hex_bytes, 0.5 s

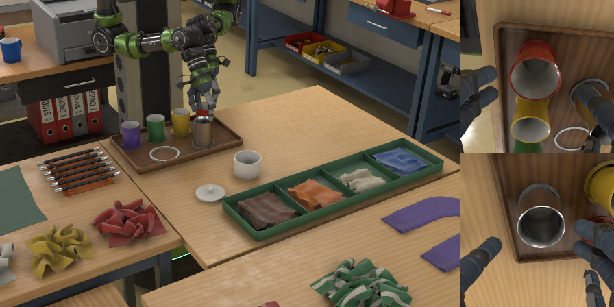R -72 875 1762, 6 100 4, -51 0 86, 71, tips 0 -45 145, 12 43 147, -12 43 147. L -67 889 1897, -7 100 -4, 51 0 -86, 78, tips 0 48 145, 12 -47 146, -12 -47 146. Base. Camera 1003, 1 50 86, 100 -1 0

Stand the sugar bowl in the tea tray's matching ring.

7204047AB81A85BAA824480076080080089A8008008A0800BF58716647E982D6F460F800800800800800800800800800800800800
